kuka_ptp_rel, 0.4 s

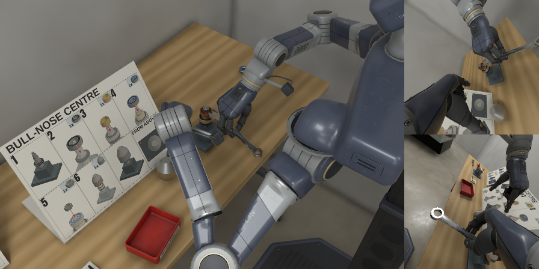R joints 23 67 -83 111 64 -66 9, 359 74 127, 1 3 -100, 26 97 3, 13, tips 15 32 124, 24 60 125, 6 60 125, -10 42 56, -22 42 51. L joints 76 64 -71 114 87 -73 -40, 443 221 183, 29 0 -96, -40 91 -12, 70, tips 15 12 123, 15 -103 124, 7 -44 75, -10 -40 66, -21 -39 60. Torso joints 630. Base. Camera -100 815 1077, 41 -53 -75, -79 -61 0

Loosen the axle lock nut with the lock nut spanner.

R: PTP_REL {A1 0.10, A2 -0.13, A3 0.54, A4 -2.69, A5 1.13, A6 0.96, A7 -3.12}
R: GRIP(0.0)
L: GRIP(70.6)
